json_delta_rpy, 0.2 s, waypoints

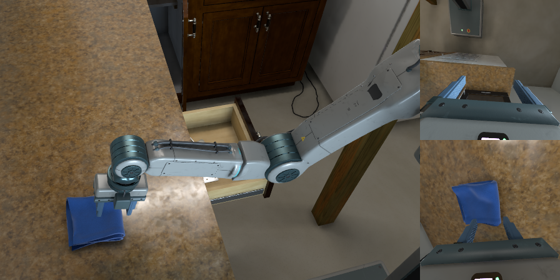R 758 -284 258, 25 -1 -97, -97 5 -25, 59. L 449 379 524, 0 0 -100, 0 100 0, 110. Camera 722 227 1143, -21 -59 -78, -96 27 6

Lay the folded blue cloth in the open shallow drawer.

{"right": {"position": {"x": -3.8, "y": 1.1, "z": -0.3}, "rotation": {"roll": 0.0, "pitch": 0.1, "yaw": 0.0}}, "left": {"position": {"x": 1.3, "y": 0.1, "z": -0.5}}}
